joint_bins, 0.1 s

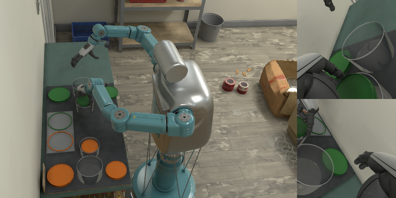R joints 57 83 -36 99 95 -66 -12, 493 -443 160, 0 1 -100, 91 42 0, 96, tips 15 -36 106, 21 129 107, 4 130 109. L joints 91 -12 -86 64 63 -58 30, 518 -203 88, 0 -1 -100, -64 77 -1, 58, tips 15 2 124, 15 -97 126, 6 -45 63. Torso joints 268. Base. Camera 567 1257 1515, -20 -69 -69, -98 19 10

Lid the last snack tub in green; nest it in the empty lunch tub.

128 128 128 128 128 128 128 255 128 128 128 128 128 128 128 128 128 130 128 130 129 129 126 128 158 128 130 128 128 126 128 128 128 128 128 128 128 128
